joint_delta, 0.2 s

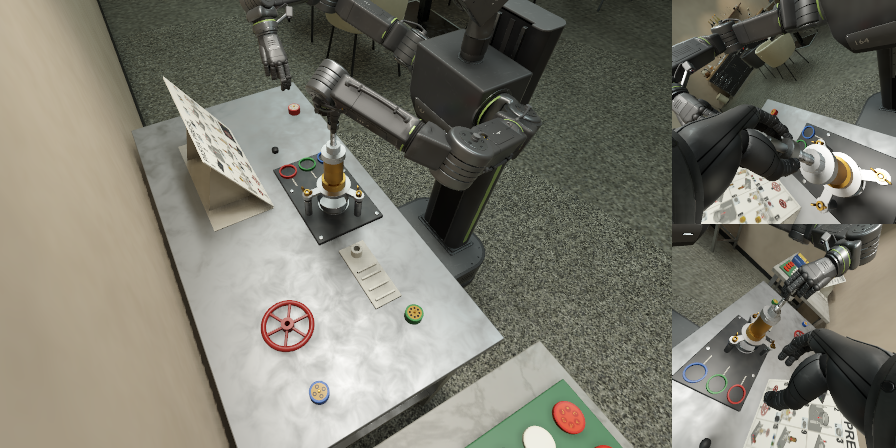R joints 128 55 -110 86 140 -81 -54, 493 -239 322, 0 0 -100, 11 99 0, 45, tips 13 10 104, 20 68 106, 5 68 105, -8 34 55, -17 33 50. L joints 110 22 -86 81 136 -81 -53, 455 -17 312, 0 0 -100, 44 90 0, 23, tips 13 -22 104, 20 -57 105, 5 -57 105, -9 -36 47, -18 -35 43. Torso joints 592. Base. Camera 816 653 916, -29 -53 -80, -88 48 0

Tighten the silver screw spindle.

R500499500499500500500501t500500500i500500500l500500500 L506495489493511495480485t500481494i498510497m500509497r500500500l500500500 B500500500
